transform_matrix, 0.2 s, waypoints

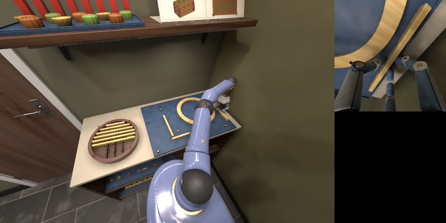R 479 -493 879, -1 -5 -100, 0 -100 5, 27, tips 0 -21 146, 19 11 146, -18 11 147. Base. Camera 16 124 1530, 65 -23 -73, -33 -94 0
matrix: 1.000 0.002 -0.007 0.479 0.001 -0.999 -0.047 -0.493 -0.007 0.047 -0.999 0.879; gripper: 0.027; thumb: 0.000 -0.021 0.146; index: 0.019 0.011 0.146; middle: -0.018 0.011 0.147
base: 0.000 0.000 0.000

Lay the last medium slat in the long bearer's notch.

matrix: 1.000 0.002 -0.007 0.479 0.001 -0.999 -0.047 -0.493 -0.007 0.047 -0.999 0.880; gripper: 0.019; thumb: 0.000 -0.017 0.146; index: 0.015 0.009 0.146; middle: -0.014 0.008 0.147
